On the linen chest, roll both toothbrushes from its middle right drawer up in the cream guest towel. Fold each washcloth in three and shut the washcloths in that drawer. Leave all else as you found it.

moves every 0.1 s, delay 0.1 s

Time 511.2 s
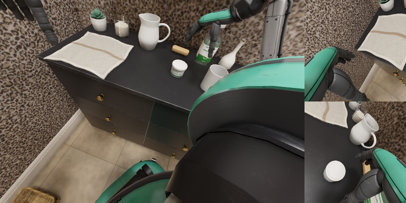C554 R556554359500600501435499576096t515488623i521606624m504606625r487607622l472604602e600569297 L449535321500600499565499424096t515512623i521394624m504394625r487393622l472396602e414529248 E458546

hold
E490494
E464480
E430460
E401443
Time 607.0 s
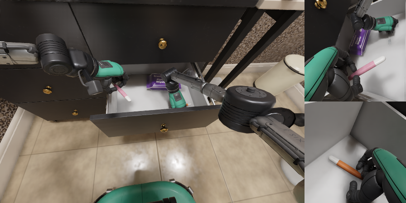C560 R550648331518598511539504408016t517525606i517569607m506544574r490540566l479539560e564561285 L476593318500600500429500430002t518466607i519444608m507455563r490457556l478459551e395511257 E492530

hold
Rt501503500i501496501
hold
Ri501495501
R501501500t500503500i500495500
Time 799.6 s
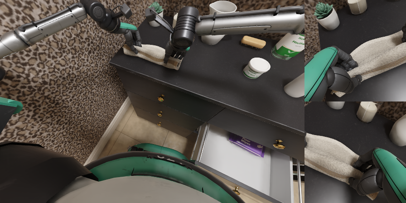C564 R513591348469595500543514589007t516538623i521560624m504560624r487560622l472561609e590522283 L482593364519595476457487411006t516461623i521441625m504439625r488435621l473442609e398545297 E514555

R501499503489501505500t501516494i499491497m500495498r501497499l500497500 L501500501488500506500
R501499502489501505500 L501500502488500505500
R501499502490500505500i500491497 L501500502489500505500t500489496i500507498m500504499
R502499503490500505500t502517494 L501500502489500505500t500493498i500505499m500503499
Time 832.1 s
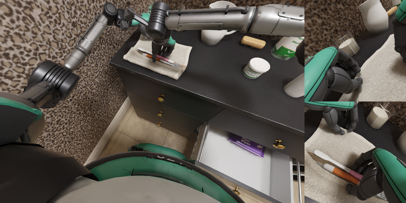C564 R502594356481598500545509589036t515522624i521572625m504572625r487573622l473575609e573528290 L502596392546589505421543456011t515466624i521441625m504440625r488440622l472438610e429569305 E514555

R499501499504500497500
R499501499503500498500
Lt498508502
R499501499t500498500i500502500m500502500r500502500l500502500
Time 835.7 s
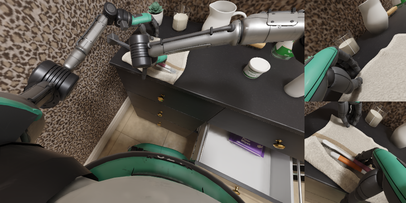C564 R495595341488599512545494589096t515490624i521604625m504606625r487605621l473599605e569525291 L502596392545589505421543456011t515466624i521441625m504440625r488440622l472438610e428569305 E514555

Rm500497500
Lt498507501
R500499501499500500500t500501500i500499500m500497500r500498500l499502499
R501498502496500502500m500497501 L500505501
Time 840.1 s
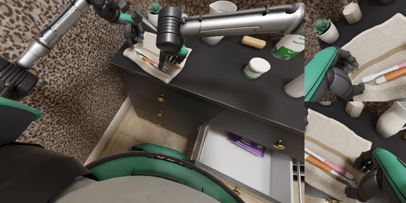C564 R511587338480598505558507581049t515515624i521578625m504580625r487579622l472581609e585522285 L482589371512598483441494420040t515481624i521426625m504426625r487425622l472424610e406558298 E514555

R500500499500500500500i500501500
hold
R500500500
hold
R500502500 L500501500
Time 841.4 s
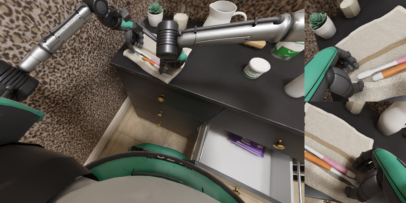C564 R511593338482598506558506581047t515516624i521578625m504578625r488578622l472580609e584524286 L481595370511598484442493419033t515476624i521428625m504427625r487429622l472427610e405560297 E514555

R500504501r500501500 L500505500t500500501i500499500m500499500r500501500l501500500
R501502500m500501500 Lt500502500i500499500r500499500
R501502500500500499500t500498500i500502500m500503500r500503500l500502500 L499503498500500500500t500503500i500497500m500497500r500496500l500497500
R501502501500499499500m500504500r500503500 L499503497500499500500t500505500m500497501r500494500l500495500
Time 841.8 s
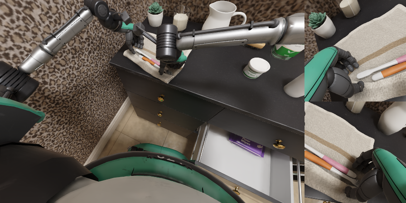C564 R512594339483598507559505581047t515516624i521578625m504577625r488578622l472580609e584525286 L481596370511598485442494419033t515476624i521428625m504428624r487430622l473428610e405560296 E514555

Rt500497500i500503500m500505501r500505500l500503500 L498503497t500506501i500498501m500497501r500494500
R501501502500498500500t500496500i500503500m500506501r500506500l500503500 L498502496500499500500t500509501i500495501m500494501r500491500l500494499
R502501502t500496500m500506501 L498503496500498500500t500507500i500498500m500495501r500494500l500498499
R502502502500498500500t500494500i500504500m499508500r500507500l501503500 L497503495500498499500t500511500i500494500m500490501r500490500l500494500
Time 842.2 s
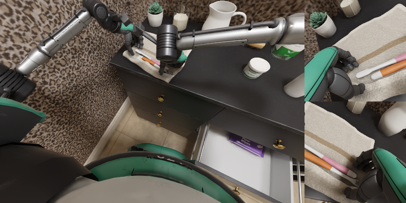C564 R512594339484598507557504582053t515513624i521581625m504581625r488583621l472584609e584525286 L481596369511598486443495418044t515482625i521424626m504424625r488423621l473421609e403560295 E514555

R502502502i500502500m499506501r500504500l500502500 L497503495500498499500t500506500i500499500m500495501r500496500l500499500
R502501502501498500500t500492500i500504500m499509500r499507500l501501500 L497503495500498500500t500510500i500494500m500491501r500491500l500497500
Rt500495500i500502500m500507501r499504500l500502500 L498503496500498500500i500497499m500494500r500495500l500498500
R502502501500498500500t500492500i500505500m500510500r499507500l500504499 L498503496500498500500t500512499i500492500m500489500r500490500l500491500
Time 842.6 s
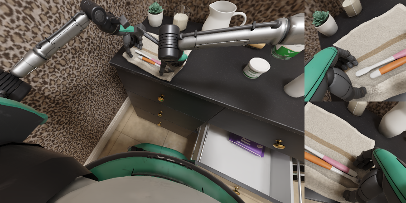C564 R512594340484598507555503583065t515506624i521585625m504587625r487589621l473587609e585525286 L480596367513598488445497416057t515490624i521419626m504417625r488415621l473418609e401560293 E514555

R502502501m500507501l500502500 L498503496500498499500t500508499i500497500m500492500r500494500l500495500
R502502501500499500500t500493500i500505500m500509500r500506500l500503499 L498503496500498500500t500511499i500492500m500488500r500490499l501496499
R502502501500498500500t500495500i500504500m500508500r500505500 L498503496500498500500i500495500l500497499
R502502500500498500500t500496500i500506500m500510500r500507500l500506498 L498503496500498500500t500512499i500491500m500487499r499489499l499490497
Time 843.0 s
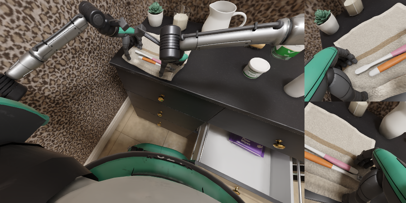C564 R513594340484598508554502584079t515499624i521590625m504594625r487595621l473590609e585525286 L479597365514599490448498415076t515500624i521412625m504408625r488405621l474413610e399560291 E514555

R502502500500498500500t500499500i500505500m500508500l500506498 L498502496t500508499i500496500m500490500r499494500l499493498
R502502500500498500500t500498500i500506500m500509500r500507499l500506497 L498502496500498500500t500510499i500493500m500487499r499492499l500493497
R502502500500497500500l500504498 L498502496m499491500r500496500l500495498
R502502499500497500500t500496500i500503501m500508500r500507499l500505498 L498502496500498499500t500501500i500496500m499491499r500493500l500493497
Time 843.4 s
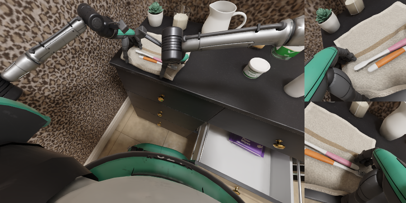C564 R513594340485598508551501586090t515495624i521597625m504604625r487603621l473596606e586525285 L478597364514599491450499413096t515512623i521403626m504395624r487396620l473404606e397559290 E514555

R502502499500498500500i500503500m500504500r500502500 L498502496500498499500t500497501i500497500m499494500r500498501
R502502500500498500500t500495499i500505499m500505500r500501501l499506497 L499502496500498500500t500498501i500496500m499495500r500500501l499496498
R502501500500498500500r500499501e502497499 L499501497i500496499m500498500r500503501
R502501500t500497499i500506498m500503500r500500501e502496499 L499501498500499500500t500501500i500496499r500502501l499497498
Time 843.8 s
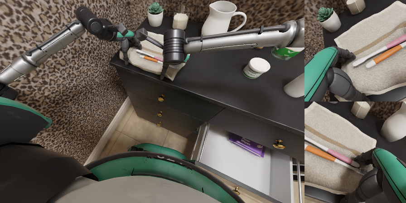C564 R514595340485598509548500588096t515491624i521600626m504609625r487607621l472603603e587525285 L478597362515598492452501412096t515511623i521397625m504388624r487392621l472399604e395558288 E514555

L499501498m500501501l500498499
Rm499500500 L499501499499499500500m500503502r500502501
Rm499499500 Lm500505502
Rm499498500r500499500 L500501500m500506501r500503501
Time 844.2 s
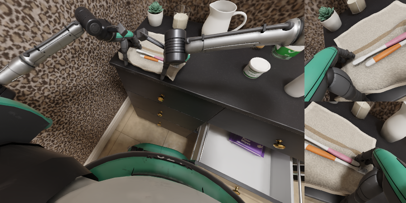C564 R514594339485598509547500588096t515489623i521603625m504610625r488607622l472604603e588523284 L477597361516598493453501412096t515512623i522394624m504388625r488392621l472397603e395558287 E514555

Rm499497500 Lm500506501
Rm499497501 Lm500506501
Rm500496501 Lm500506501
hold
Rm500496501 Lm499505501
Rm500496501 Lr500501500
Rm499495501
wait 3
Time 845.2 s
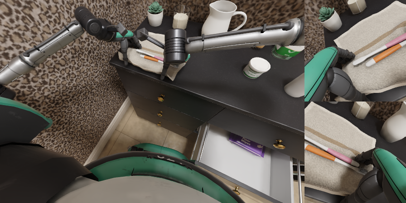C564 R514594339485598509547499588096t515489623i521604625m504606625r488606622l472604603e588523284 L477597361516598493453501412096t515512623i522394624m504394625r488395622l472396603e394558287 E514555

Lr500499500
hold
hold
Rm500497501
hold
hold
Lr499500499
Lm500504500
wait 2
Lr501500501
Rm500497501 Lm500502501
L500501499
R500499500500499501500 L501499500
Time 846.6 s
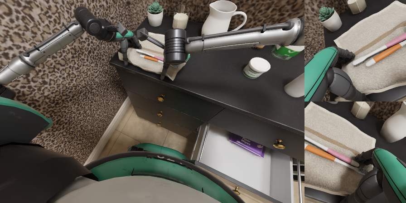C564 R514594339485598509547499588096t515489623i521604625m504606625r488606622l472604603e588523284 L477597361516598493453501412096t515512623i522394624m504395625r488394622l472396603e394558287 E514555

R501495500 L501495500500499500500m500501501
R501491500501498501500t500499500l500501499 L501491500500499499500
R501488500501498500500l500501500 L501487500500498498500
R501488499502498500500m500502499 L501487499501498498500m500499499
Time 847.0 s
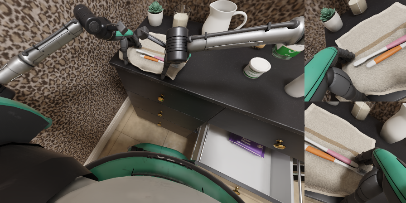C564 R515592339484598509546499589096t515488623i521604625m504603626r488606622l472603603e589523283 L477595361516598493454501411096t515512623i522394624m504396626r488394622l472396603e394557287 E514555

R500489498503498500500t500503501i500499500m500500499r500498500l500499500 L500490498502499498500t500498501i499502501m500500499r500502500l500501501
R497492494504498499500l500499501 L497494495503500498500t500496502r500506500l500504502
R493495490506499499500i500498500m500498500r500497500 L494496491504500497500t500498501m500502500r500502500l500502501
R490497486506499498500t500503501i500502500m500499500r500494500l500497502 L491497486504500497500t500497501i500503501r500504500l500503502
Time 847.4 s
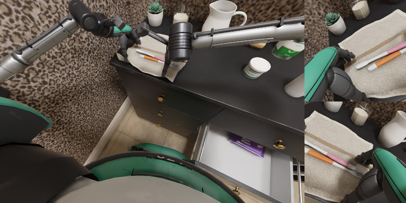C564 R515588338485598513543495590096t515489624i521600626m504603625r488604622l472603603e590521283 L477591360519598496456505410096t515510624i521396625m504396625r488397622l472398603e392556286 E514555

R489498484506499498500t500510502i500499500m500497500r500494500l500495503e491496504 L490497483504501497500t500498500i500504500m500504500r500502500l500499499
R490499484505499498500t500505501i500501499m500495500r500496500l500499501 L490498482504501497500t500494501i500503501m500501500r500505500l500503502
R492502485505500498500t500506500i500496499m500493500r500495500l500497502 L491499483504501497500t500489502i500504501m500502500
R493505485505500497500t500501499m500495500r500495500l501496502 L492503484504501498500t500497500i500504500m500505500r500504500l500501501
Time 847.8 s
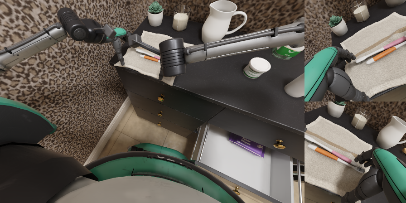C564 R511587333487597521542486590087t515497625i521598626m504600625r488598622l472599605e588520284 L473590354524597502456512411091t515506625i521400626m504399625r488401622l472400604e385548278 E514555

R493508485504499497500t500504499i500495500m500493500r500495500l501493503 L494506486505501498500t500495499i500507499m500509500r500507500l501504502
R494509488504499498500t500508500i500495500r500495500l501492503 L495509488506500497500t500494499i500508499m500512500r500504500l501508503
R495510490504500498500t500504500i500495500m500495500r500495500l500496502 L495512490506500497500t500492499i500509499m500506500r500504500l501509504
R497512493505500497500t500505500i500496500m500495500r500495500l500497501e487504505 L496514493506501497500t500493500i500504500m500503500r500506500l500506502
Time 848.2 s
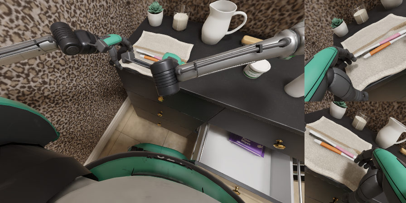C564 R508590327490596528541479589076t515502624i521593626m504592625r488592622l473592608e584522286 L470592349527596509456521413075t515498625i521408625m504408625r488407622l472405607e380537272 E514555

R499513496506500496500t500503500i500495500m500495500r500496500l500498501 L498514495506501497500t500499500m500502500r500502500l500503501
R499512498506499497500t500501500i500499500m500499500 L499513497506501497500t500498500i500503500r500504500
R500512498504499497500t500507500i500495500m500498500 L500513498505500498500t500492500i500507500m500503500
R500510499503500498500t500502500i500498500 L500510499504500499500t500499500i500501500m500501500
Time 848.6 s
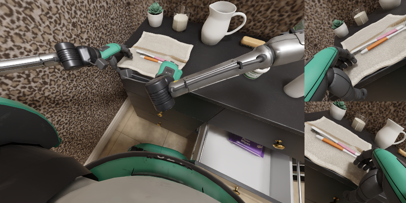C564 R507595326494593535539470587066t515506625i521588625m504587625r488587622l473588609e579524288 L470598347531593517456530415065t515492625i520413625m504412625r488411622l473411609e379533270 E514555

R500507499503500498500t500505500i500497500m500498500e497511502 L500507499503500499500t500502500i501499500m500502500
R499504498503500499500t500498500i501500500m500499500l500501500e499513501 L499504498503500499500
R499503496503499498500e499512500 L498503497503500499500
R498504495504499498500i500501500l500499500 L496504495504500498500r499501500
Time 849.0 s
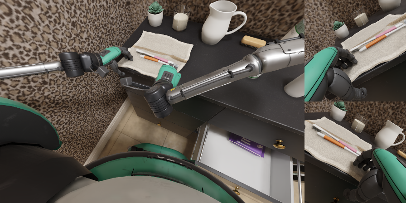C564 R507598325496592540539465585061t515510625i521585625m504587625r488587621l473589609e577528289 L469600347533592522457535417063t515491625i521415625m504413625r488413622l473412609e379533270 E514555

R497504494505500497500l500501500 L496504493506500497500t500501500i500499500
R496505493507500496500l500501500 L496505491507501497500
R496505493508499495500t500499500i500501500r499500500 L496505491508501496500t500501500r500500499l500499500
R496505493508499496500e488513503 L496505491508501496500
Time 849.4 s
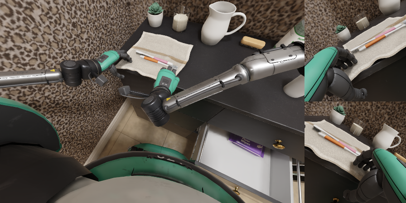C564 R506599324500588547536456582064t515508625i521586625m504588625r488587621l473588610e573531290 L468602345536588529458544421064t515492624i521414625m504412625r487413622l473412609e378530269 E514555

R497505493508499496500e492519501 L496505491508500496500m500503500
R497505493508499495500e493522499 L496505492508500496500r500501500
R498505494508500495500m499497500e489516500 L496504493508501495500
R497505494508500496500e483507502 L496505493509501495500m500504500
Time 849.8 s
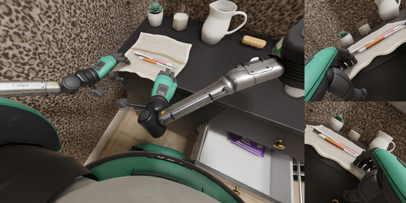C564 R505600321505582557532444577065t515507625i521587625m504588625r487587621l473589609e569538290 L467603341541582540460555427065t515493624i521413625m504412625r487413621l473411609e378529268 E514555

R497505495508500496500m500496500r501499500e470489505 L497505493509500496500
R496504496507499497500e455471505 L497504494507500496500r500500501
R498502498507500497500m500495499e449465502 L497504495506500497500
R500501499505501497500e462476499 L498503497505500497500
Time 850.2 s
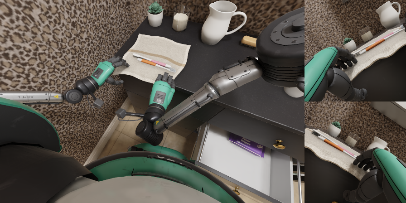C564 R504602319509574567528434570065t515507625i521587625m504588626r488588621l473589609e557534292 L466604339546574549463566435065t515493624i521413625m504413625r488413621l473411609e378531268 E514555

R501500499503501498500m500496499e478488498 L499502498503500498500
hold
hold
Rm501499501
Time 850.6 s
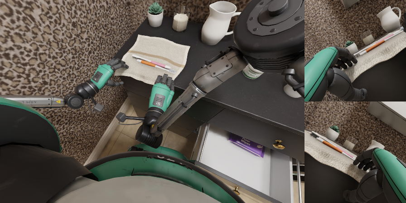C564 R504603319511570571527430566064t515507625i521587625m504585625r488587621l473589609e546527292 L465605338549570552465571439065t515493624i521413625m504413625r488412622l473411609e378533268 E514555

Lm500504500r500501499
Rm500500501
hold
hold
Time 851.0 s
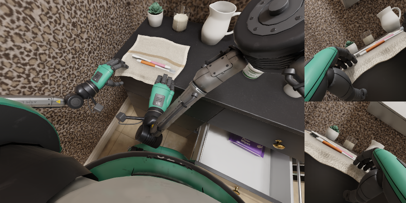C564 R504603319511570570527430566064t515507625i521587625m504585626r488587621l473589609e546527292 L465605338549570552465571439065t515493624i521413625m504413625r488413621l473411609e378533268 E514555

R501499502501500499500i500499500m500498500r500499500l500501500 L500500502501500500500t500499500i500502500r500502500
R501498503502500499500t500504500i500495500m500495500r500495500l500497500e494498499 L500499503502500499500t500496500i500505500m500506500r500506501l500503500
R501498503502500499500m500495500l500497500e493496499 L501498503502499499500i500505500
R501497503502500499500t500506500i500495500m500495500r500495500l500495500e494495499 L501497503502499499500t500494500i500505500m500505500r500505500l500505500
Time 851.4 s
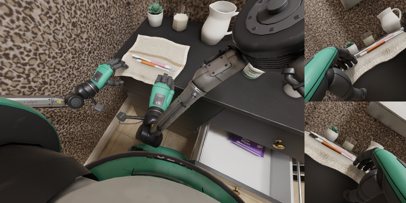C564 R504602319512569572526428564059t515509625i521584625m504582626r488584621l473586610e546527292 L465605338550568553465572440060t515491625i521416625m504416625r488416622l473413610e378534268 E514555

R501496503i500495500m500495500r500495500l499495499e496495499 L501497503i500505500m500505500r500505500l500504500
R501496503502500500500t500506500i500495500m500494500r500495500e495495499 L501497503502500499500t500494500i500505500m500505500r500505500l500506500
R501497502502500499500i500495500m500494500r500495500l499503498e495496499 L501497503502500499500t500496500i500505500m500505500r500505500
R501497502502500499500t500506500i500495500m500494500r500495500l500512498e495496499 L501496503502500499500t500494500i500507500m500507500r500505500l500505500
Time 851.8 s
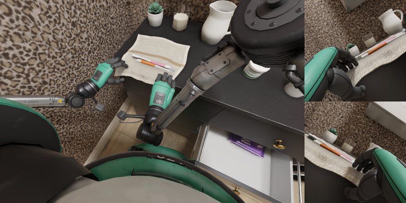C564 R505600320512567573526426563047t515515625i521578625m504576626r488578621l473579610e543524291 L466603339550566555466574442048t515485625i521422625m504421626r488422622l473419609e378534268 E514555

R501496502502500499500t500509500i500495500m500494500r500495500e494497498 L501496503502500499500t500491500i500505500r500505500l500504500
R501497502502500499500t500506500i500493500m500494500r500493500l500506499e496496499 L502497502502500499500t500494500i500506500m500507500r500505500l500506500
R501496503502500499500t500505500m500494500e494497498 L502497502502500499500t500496500i500505500m500506500r500505500l500510500
R501497502502500500500t500505500i500493500m500494500r500495500e493496498 L501497502502500499500t500494500i500507500m500506500r500507500l500506500
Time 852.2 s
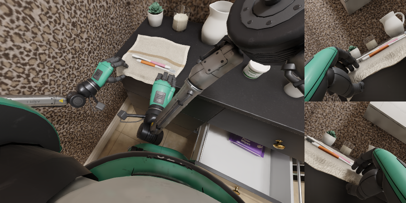C564 R505599322514564575524424561032t515523625i521571626m504568626r488570622l473590609e541523291 L467602341551564557467576444033t515477625i521429625m504429626r488428622l473426609e378536268 E514555

R501496502502500500500i500495500m500494500r500495500 L501496502t500496500m500506500l500505500
R501496502502500499500t500507500i500494500m500494500r499493500 L501496502502500499500t500494500i500507500m500506500r500507500l500505500
R501496503502500499500i500494500m500494500 L501496502t500495500m500506500r500505500l500505500
R501497503t500505500i500494500m500494500r500495500 L501497502502500498500t500495500i500505500m500506500r500505500l500506500
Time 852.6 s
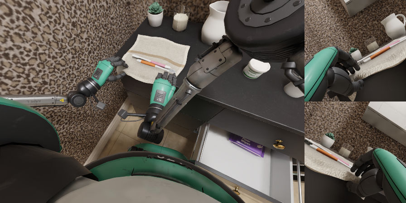C564 R506598323514562577524422558018t515529625i521564626m504561626r487563622l472590609e540521290 L467601342552562559468578446020t515471625i521437625m504436626r488436622l472434610e378536268 E514555

R501498502t500505500i500494500m500494500r500495500 L501497502t500495500i500505500m500506500r500505500l500506500
Rt500505500i500494500m500494500r500495500 L501497501502500499500t500495500i500505500m500506500r500505500l500506500
Rt500505500i500494500m500494500r500495500 Lt500495500i500505500m500506500r500505500l500506500
Rt500505499i500494499m500494499r500495500 Lt500494500i500506500m500506500r500505500l500506500
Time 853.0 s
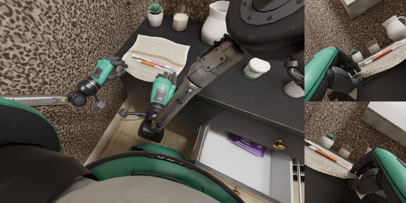C564 R506597323514562578523422558006t515535625i521556626m504554626r487557622l472590609e540521290 L468599342553560560470580448008t515466625i521443626m504444626r488442622l472441610e378537268 E514555

Rt500506499i500493499m500493499r500495500 Lt500494499i500506499m500507499r500505500l500506500
Rt500507499i500493499r500495500 Lt500493499i500507499m500507499r500506500l500506500
Rt500502499m500497498r500495500 Lt500495499i499508498m500507498r500506500l500505500
Rt500510497i499494498m500494497r500495500l500497501 Li499505499m500504498r500506499
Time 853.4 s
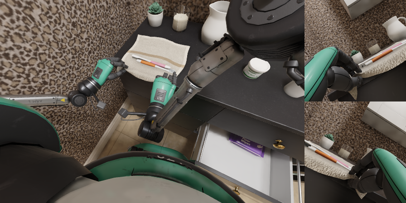C564 R506597323514561578523422558003t515534626i522553627m504552627r487552622l472590609e540521290 L468599342553559561470580448003t515465626i522446626m504447627r487448622l472449610e378537268 E514555

R500501500500500500500t502523492i498487495m501490495 Lt501482494i499509496m501507496r500504499
Rt504534486i498482492m501488494l500497501 Lt503471489i498515494m501510495
Rt504536484i498480491m502487494 Lt504463483i498519491m501512494r502506497
Rt504532486i499482492m502489494 Li498520491
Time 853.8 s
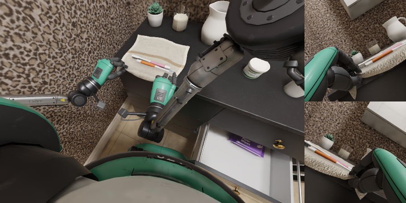C564 R506597323514561578523421557000t514536625i520552626m502550626r487549623l472587610e540521290 L468599343553559561470580448000t515463625i520446626m503448627r487450623l472451610e378537268 E514555

Rt504526490i499485494m503491496 Lm502512494
Rt503520492i499488495m503492496l500501500 Lr500503498
Rt502514495i500490497m501493497
Rt502511497i500492498m501494498l501501500
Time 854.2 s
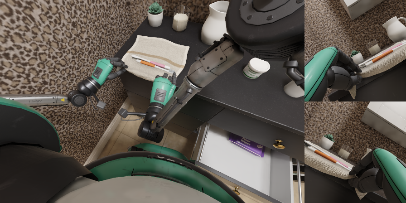C564 R506597323514561578523421557000t514536625i521553626m504550627r487549623l472588610e540521290 L468599343553559561470580448000t516462625i522446626m504449627r488453621l472451610e378537268 E514555

Rm500494497l501502499 Le501501501
Rt501513496i499492497
R500500501498500501500t502515495i499492497m501494497 L500501501497499501500
R501498501495500502500t502517495i499492497m501493497e512496502 L500499501495499502500
